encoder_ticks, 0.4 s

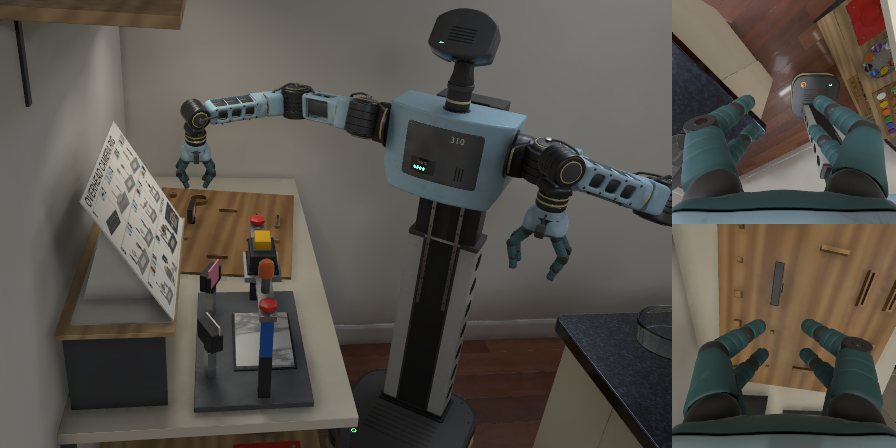R joints 105 117 -106 85 -106 91 19, 194 -699 186, -14 -12 -98, -64 76 0, 36, tips 19 -26 131, 19 26 131, -19 26 131, -19 -26 131. L joints 83 79 -62 126 -78 108 -41, 361 299 335, 0 0 -100, 0 -100 0, 60, tips 19 38 131, 19 -38 131, -19 -37 131, -19 38 131. Torso joints 765. Base. Camera 1579 399 978, -81 -37 -46, -45 89 9
3243,3374,846,3014,836,3081,2269,36,19,-26,131,19,26,131,-19,26,131,-19,-26,131,2995,2942,1340,3482,1158,3273,1581,60,19,38,131,19,-38,131,-19,-37,131,-19,38,131,765,0,0,2048

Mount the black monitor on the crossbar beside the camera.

3279,3332,719,2800,889,2966,2241,36,19,-26,131,19,25,131,-19,26,131,-19,-26,131,2994,2942,1339,3482,1157,3272,1581,60,19,39,131,19,-37,131,-19,-38,131,-19,38,131,766,0,0,2048
